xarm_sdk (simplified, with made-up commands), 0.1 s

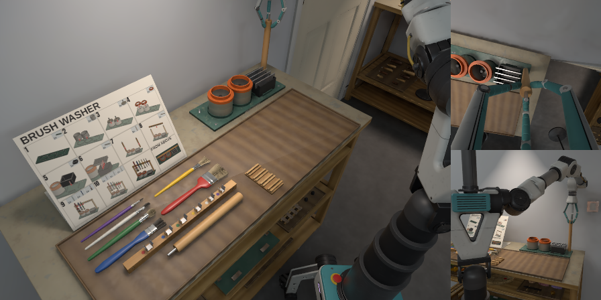R 381 -780 257, -1 0 -100, -87 -49 1, 21, tips 0 -17 200, 15 8 199, -14 8 199. Base. Camera 532 499 851, 0 -70 -72, -100 -2 2
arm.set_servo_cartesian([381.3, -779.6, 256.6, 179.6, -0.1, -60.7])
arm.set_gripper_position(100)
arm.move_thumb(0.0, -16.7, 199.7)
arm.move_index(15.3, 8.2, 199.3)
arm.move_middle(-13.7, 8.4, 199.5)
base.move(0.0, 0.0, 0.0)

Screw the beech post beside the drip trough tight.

arm.set_servo_cartesian([381.5, -779.6, 256.9, 180.0, -0.1, -71.2])
arm.set_gripper_position(27)
arm.move_thumb(0.0, -7.4, 197.2)
arm.move_index(4.3, 4.2, 196.3)
arm.move_middle(-4.2, 1.7, 196.1)
base.move(0.0, 0.1, 0.0)
